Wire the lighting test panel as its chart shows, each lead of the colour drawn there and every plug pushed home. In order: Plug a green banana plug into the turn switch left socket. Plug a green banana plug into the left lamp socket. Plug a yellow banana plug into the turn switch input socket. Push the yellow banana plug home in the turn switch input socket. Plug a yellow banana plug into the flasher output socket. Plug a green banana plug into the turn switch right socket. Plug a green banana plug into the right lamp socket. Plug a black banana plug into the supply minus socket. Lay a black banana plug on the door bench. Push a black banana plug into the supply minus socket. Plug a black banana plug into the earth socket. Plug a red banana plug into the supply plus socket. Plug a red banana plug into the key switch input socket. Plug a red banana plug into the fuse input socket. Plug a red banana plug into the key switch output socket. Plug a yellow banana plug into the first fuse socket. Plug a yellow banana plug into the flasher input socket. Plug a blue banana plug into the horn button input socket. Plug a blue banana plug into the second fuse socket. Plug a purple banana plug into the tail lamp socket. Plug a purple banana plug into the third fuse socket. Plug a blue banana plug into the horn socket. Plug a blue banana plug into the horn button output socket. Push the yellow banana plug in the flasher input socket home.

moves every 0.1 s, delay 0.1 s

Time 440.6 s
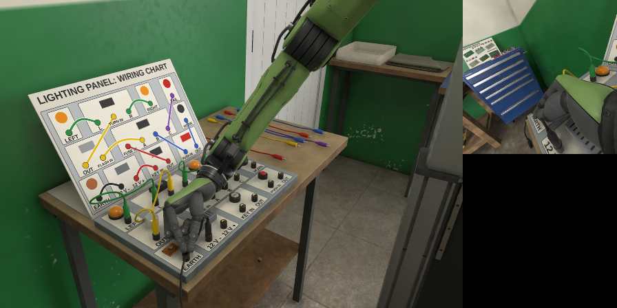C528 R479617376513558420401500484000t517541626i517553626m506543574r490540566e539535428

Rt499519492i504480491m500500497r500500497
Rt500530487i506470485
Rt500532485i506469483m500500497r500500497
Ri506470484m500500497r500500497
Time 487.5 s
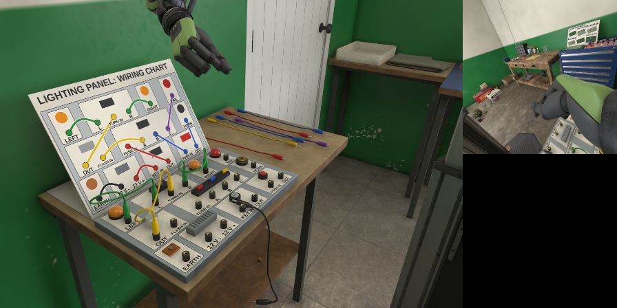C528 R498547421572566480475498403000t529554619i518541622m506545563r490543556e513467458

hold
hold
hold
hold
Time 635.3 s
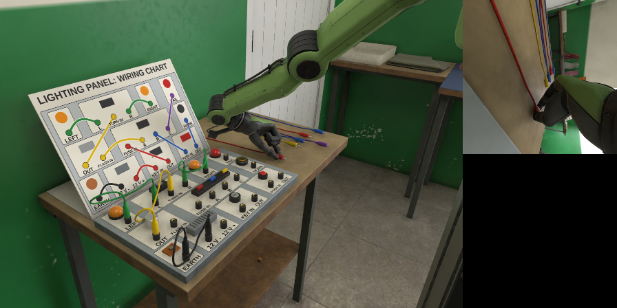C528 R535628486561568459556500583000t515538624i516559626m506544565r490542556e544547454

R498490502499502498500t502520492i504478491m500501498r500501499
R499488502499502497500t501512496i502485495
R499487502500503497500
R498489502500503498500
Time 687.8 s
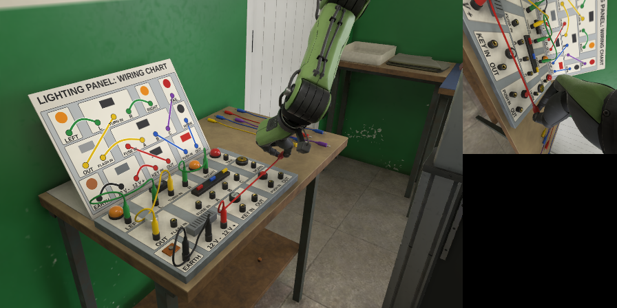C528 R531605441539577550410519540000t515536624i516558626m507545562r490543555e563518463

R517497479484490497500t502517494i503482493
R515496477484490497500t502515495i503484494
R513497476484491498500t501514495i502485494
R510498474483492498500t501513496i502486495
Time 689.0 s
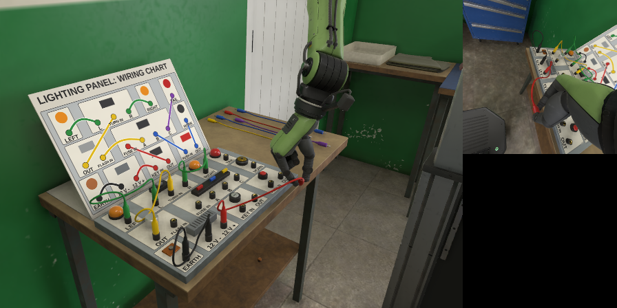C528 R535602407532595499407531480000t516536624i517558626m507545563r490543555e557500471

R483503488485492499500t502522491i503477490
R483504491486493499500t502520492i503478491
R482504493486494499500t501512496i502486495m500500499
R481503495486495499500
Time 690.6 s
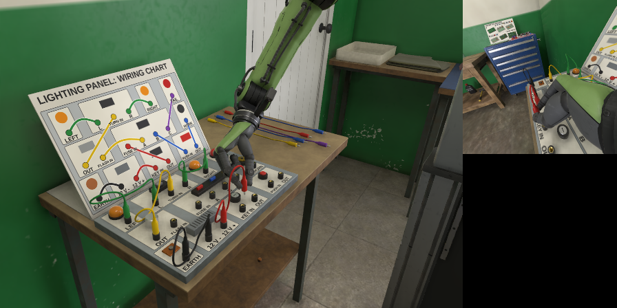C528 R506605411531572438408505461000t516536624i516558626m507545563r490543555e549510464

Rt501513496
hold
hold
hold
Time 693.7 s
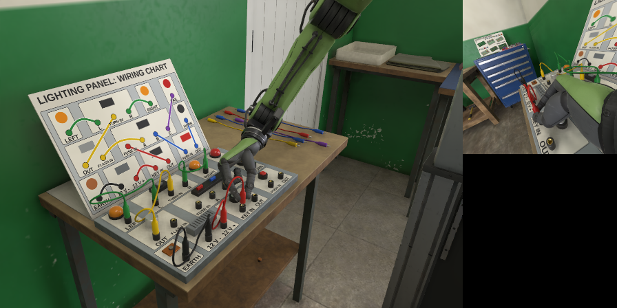C528 R506613412518566427404497474000t516537624i516558626m507545563r490543555e557524456

Rt502521492i503478491
R500500499500500500500t501517493i499481492
R499501500t502515494i501483493m500500499
R500503501500501500500t502517494i503481493
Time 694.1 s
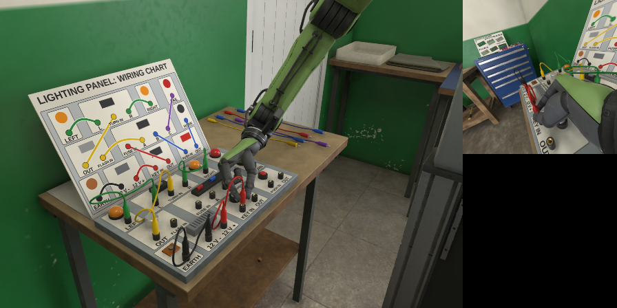C528 R506613412518566427404497474000t516537624i516558626m507545563r490543555e557524456

R501505501500502500500t502520492i504478491
R501505501t502523490i504476489
R502505501501502500500t502525489i505473488
R502506500t502526488i504472486
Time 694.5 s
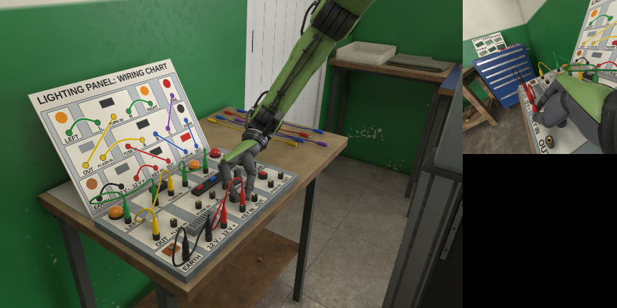C528 R506614413517566427403497475000t517537623i518557626m507545562r490543555e557525455

R501506500501502500500
R501507500
R502506500500502500500
R502506500
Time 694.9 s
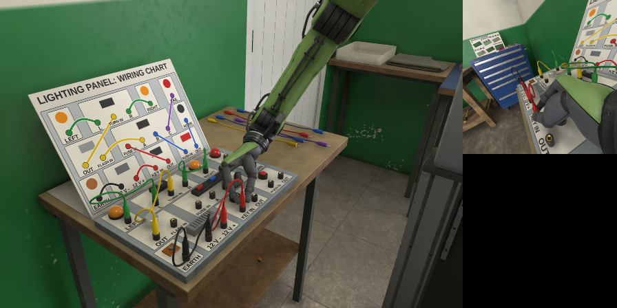C528 R506616413515566427403497477000t517537623i516557626m507545562r490543555e558527454

R502506500t501525489i505471486
R502506500502501499500
hold
hold
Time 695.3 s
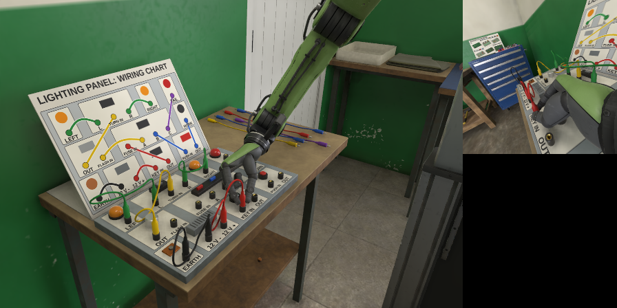C528 R506616413514566426402497478000t519538623i517558626m507545562r490543555e558527453

R501504500
R501503499
R501501499501500499500
R501499499501499500500
R501499499501499500500
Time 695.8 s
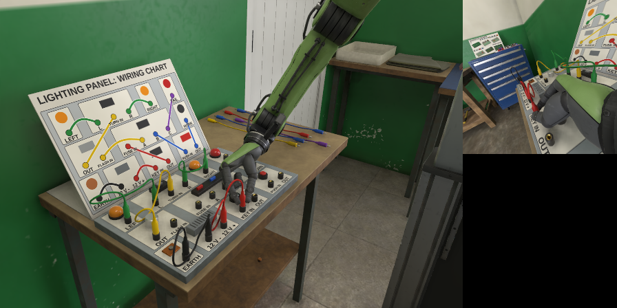C528 R506616413515566426403497478000t518537623i517558626m507545562r490543555e558527454

R501499499
hold
hold
Rt501513495i502484494
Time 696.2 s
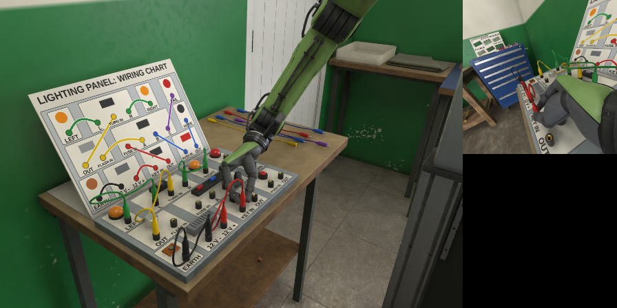C528 R506616413516567427403497477000t517537623i516558626m507545562r490543555e558526454

Rt501500500i500499500
Rt500499500i500501500
Rt500498500i500503500
Rt500497500i500503500
Rt500493500i500507499m500500502r500499503
R500499500t499493500m500499507r500498506
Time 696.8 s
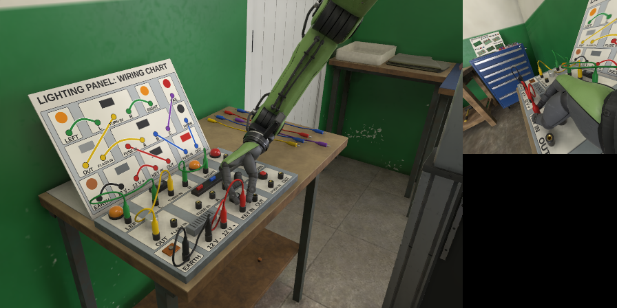C528 R506616413516567427403498477005t517533624i516562626m507545562r490543555e558526454

Rt498496500i499503499m500499505r500498508
Rt498499501m499498508
R500500500500500500500m499500502r500499504
Rm500500502r500500503
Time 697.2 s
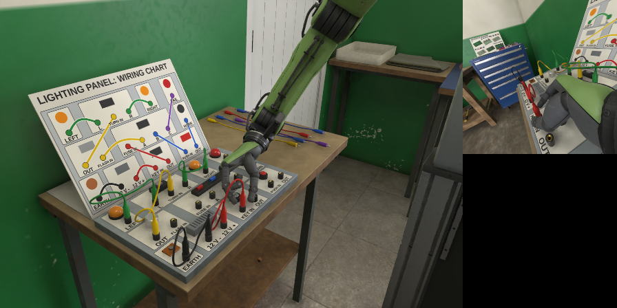C528 R506616413516567427403498477011t515528624i515566625m506543570r490540564e558526455

Rm500500502r500500502
Rm500499503
Ri500499500m500500502
Rm500500502
R500499500m500501502
R500497502500499500500
R500494504500498500500
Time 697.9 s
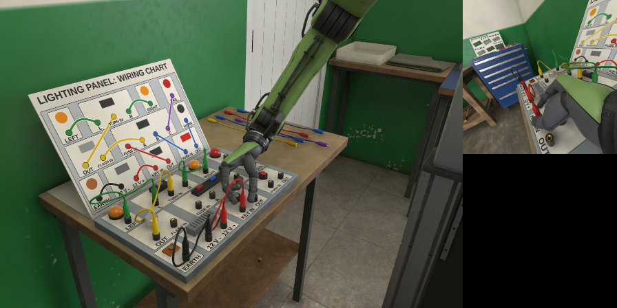C528 R506616413516567427403498477011t515528625i515566625m506543573r490540566e558526455

R499491506500496501500
R498487509500495501500
R497483512500493501500
R496479512499492501500
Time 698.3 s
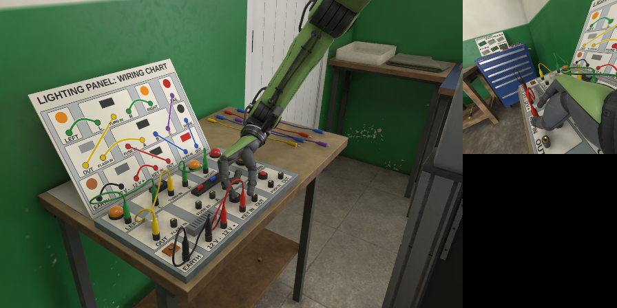C528 R506612415519567428404497472011t515528625i515565625m506543574r490540566e556523457

R495475510499490501500
R495472507498488501500
R496469505497487500500
R497467502496486500500
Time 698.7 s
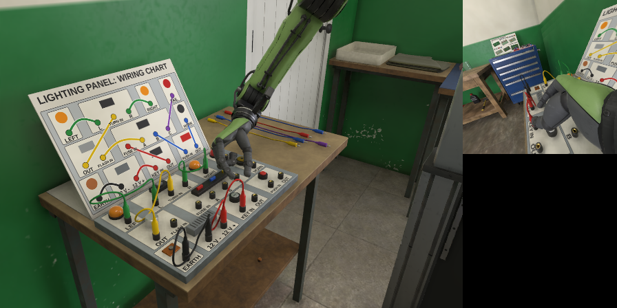C528 R504602420528566431409495458011t515528625i515565625m506543574r490540566e549515461

R497465499495485500500
R498464496495484499500
R499465494495484498500
R501469494495486497500
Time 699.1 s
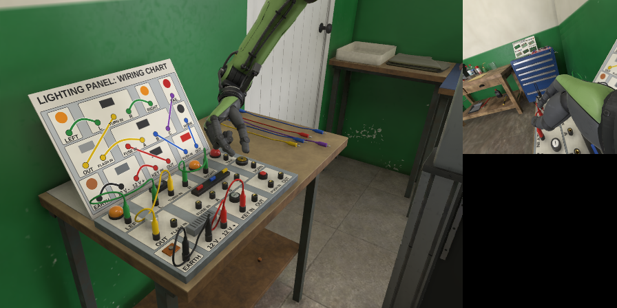C528 R504587420543562435421492440011t515528625i515565625m506543574r490540566e540505463

R502474494496488497500
R502481496497491498500
R501488497498494499500
R501493499
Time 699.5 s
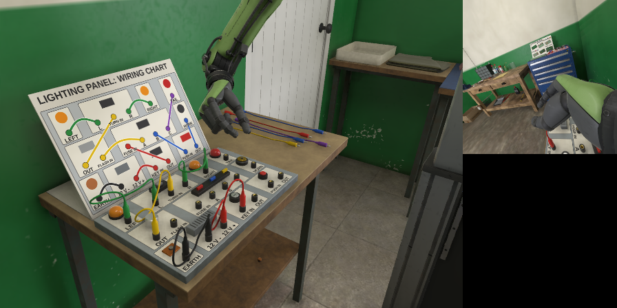C528 R505576418557557440433491427011t515528625i515565625m506543574r490540566e533498463

R501497500499499499500
hold
hold
hold
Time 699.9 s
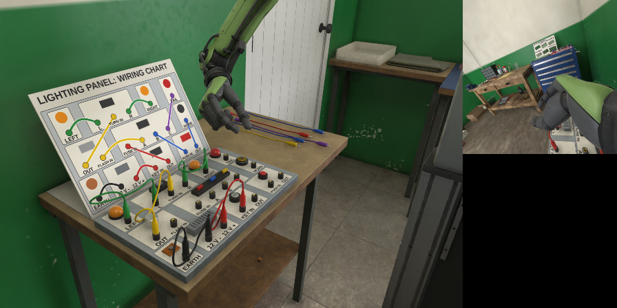C528 R505574418559556441434490425011t515528625i515565625m506543574r490540566e532497462

B500500495
B500500485
B500500472
B500500460
B500500451
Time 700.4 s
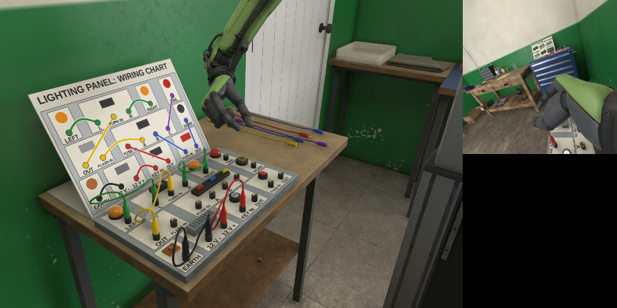C528 R507574422556556439431491428011t515528625i515565625m506543574r490540566e536497466

R501500501 B500500442
B500500435
R501500501 B500500428
B500500424
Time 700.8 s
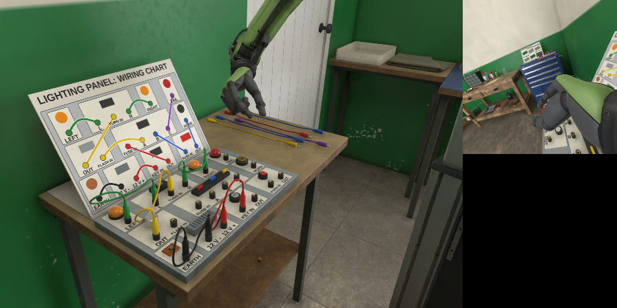C528 R515574440545556430420490440011t515528625i515565625m506543574r490540566e551497479

B500500421
B500500420
B500500421
B500500423
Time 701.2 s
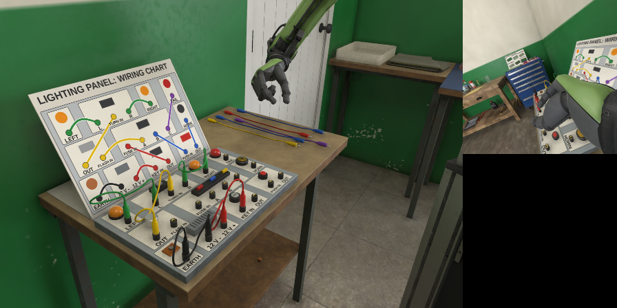C528 R532574463528555422409490460011t515528625i515565625m506543574r490540566e575497491

B500500426
B500500432
B500500439
R499500499 B500500448
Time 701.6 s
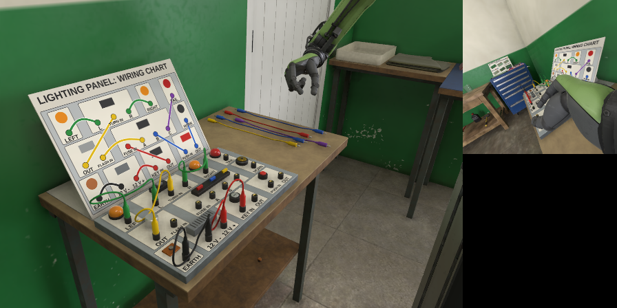C528 R552574480510555417402490482011t515528625i515565625m506543574r490540566e601497498

B500500457
B500500468
B500500479
R499500499 B500500490
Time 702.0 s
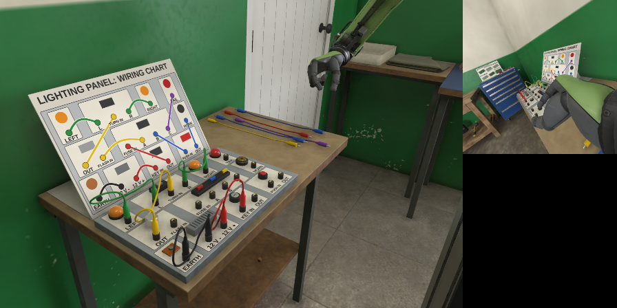C528 R566574488499555417401490495011t515528625i515565625m506543574r490540566e616497499

R498500499
hold
hold
hold
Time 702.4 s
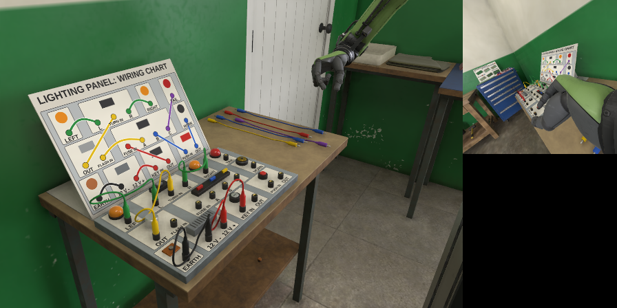C528 R567574488498556417401490497011t515528625i515565625m506543574r490540566e618497499

hold
R500501500
R500505500e500506500
R500512500e500512500
R500520500e501519500
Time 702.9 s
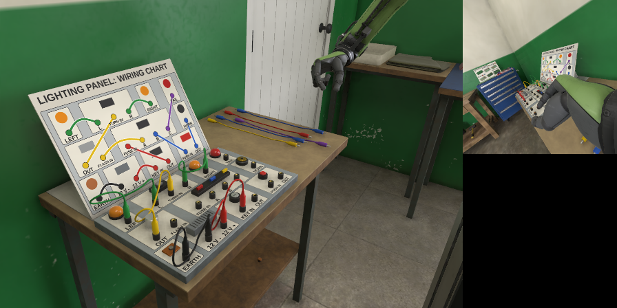C528 R567575488498555417401490496011t515528625i515565625m506543574r490540566e618498500

R500526500e501523499
R500530500e503525499
R500528500e502524499
R499526500e501523499
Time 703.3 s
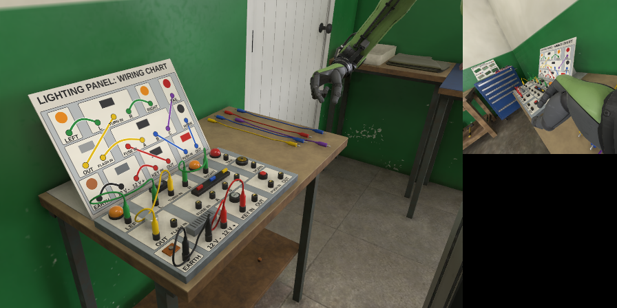C528 R567585488497556417400491497011t515528625i515565625m506543574r490540566e619507499

R499524501e500523500
R499524501e500522500
R500524501e500522500
R500524501e500522500
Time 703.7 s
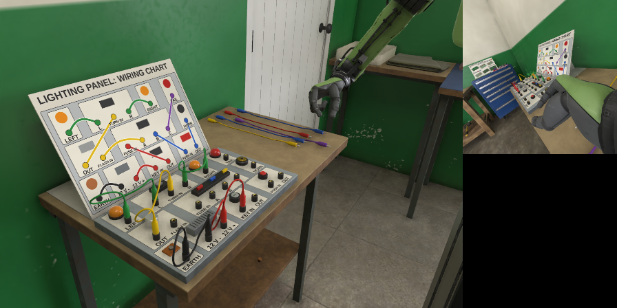C528 R567595488497556417400490498011t515528625i515565625m506543574r490540566e619517499

R500522500e500522500
R499517500e498519501
R499509500
hold
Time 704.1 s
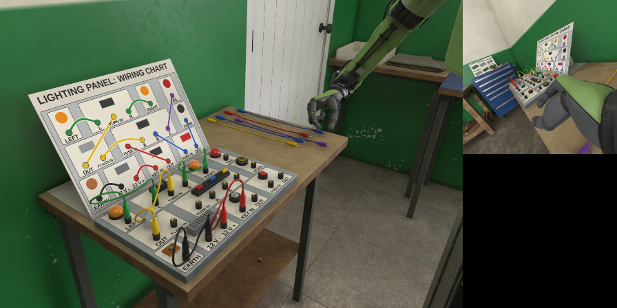C528 R567604488498556417401490496011t515528625i515565625m506543574r490540566e618527499

hold
hold
R501500500
hold
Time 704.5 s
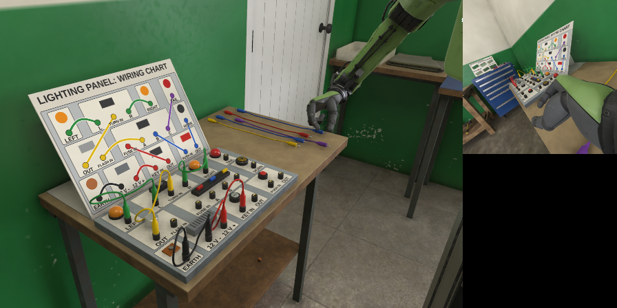C528 R567604488498556417401490496011t515528625i515565625m506543574r490540566e618527499

R498500502501499500500
R494500503503499500500
R487500507507497500500
R479499512511496499500
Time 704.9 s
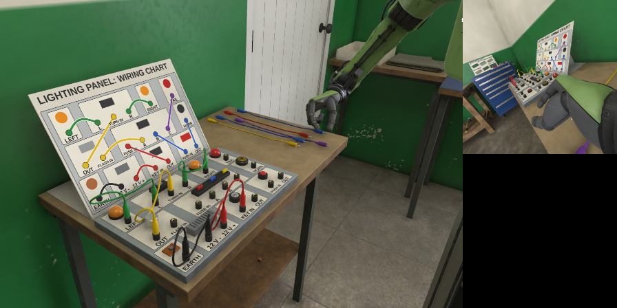C528 R566605489498557418401491496011t515528625i515565625m506543574r490540566e617527500

R473500516515495499500
R470501518517495499500
R470501519518496500500
R471502520519496500500
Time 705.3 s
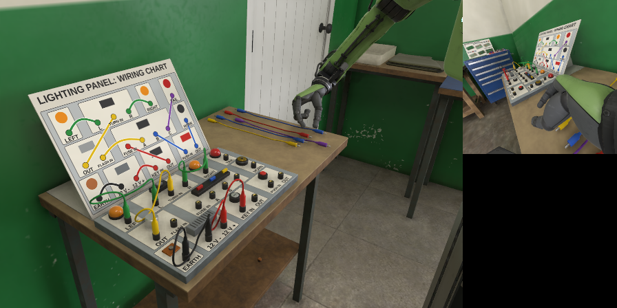C528 R556605495504573431401494487011t515528625i515565625m506543574r490540566e609520504

R471504519519497500500
R472505517519498501500
R473506517519499501500
R474507517519500502500
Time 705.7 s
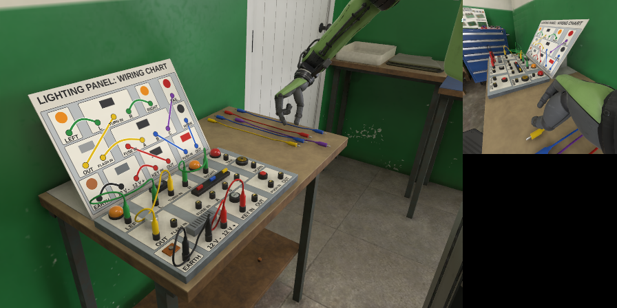C528 R544608504507589454402498481011t515528625i515565625m506543574r490540566e600513506

R475507517520501502500
R477506517519502502500
R479506518519503503500
R481506517519504504500
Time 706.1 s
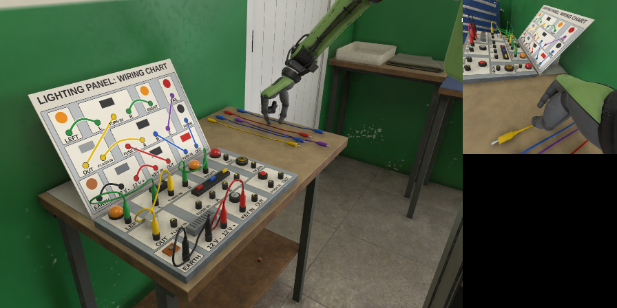C528 R534611513505598481402501482011t515528625i515565625m506543574r490540566e594510506

R484506516518506504500
R486505516517508504500
R489504516516509504500
R490502515516510504500
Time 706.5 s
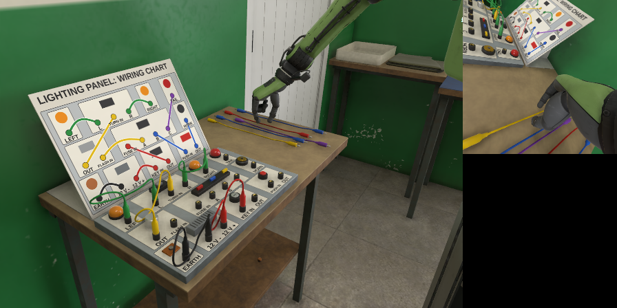C528 R526614521499600507400500491011t515528625i515565625m506543574r490540566e594510506

R493501514515512504500
R495500514514513503500
R497499513513514503500
R499499512512515503500
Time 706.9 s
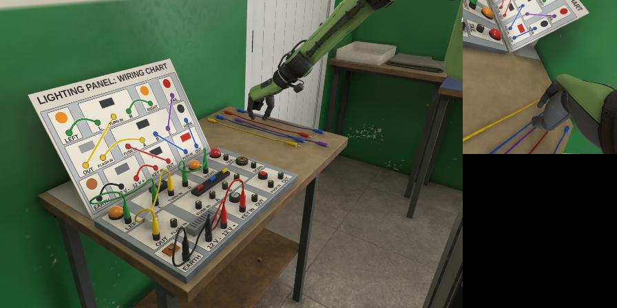C528 R523615529498596529400495508011t515528625i515565625m506543574r490540566e598515506

R501499510510516502500
R503499509509517502500
R504499508509517501500
R505499507508517500500
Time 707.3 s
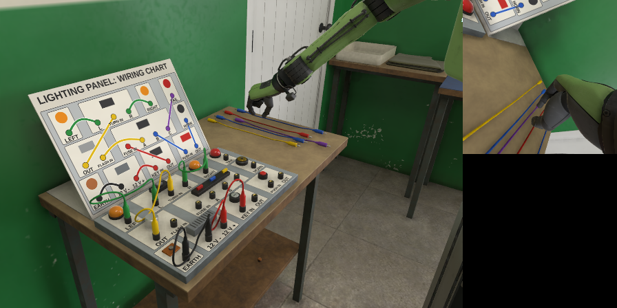C528 R523614535503590544405489530011t515528625i515565625m506543574r490540566e602523504

R505499506506516500500
R504498505505515500500
R503498503503511500500
R502499502502508500500
